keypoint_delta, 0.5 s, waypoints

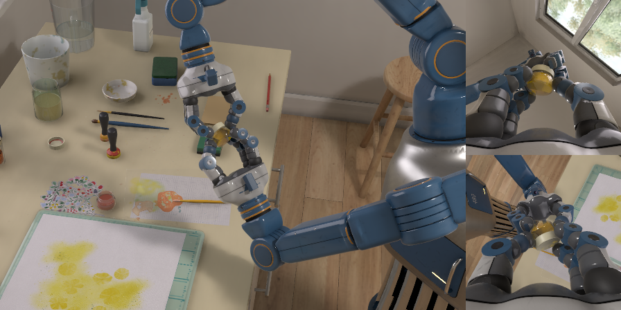R 11 872 1174, 31 82 -48, -94 20 -27, 25, tips 0 -23 115, 17 23 117, -18 25 117. L 23 903 1150, -48 -67 57, -82 11 -56, 24, tips 0 23 116, 19 -23 117, -22 -23 117. Camera 1142, 3 63 78, 100 -5 0

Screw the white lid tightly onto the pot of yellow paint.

R500500500487502495515496503t500501500i497499500m504495498 L500500500512499509487502493t500496498i496503499m507505499
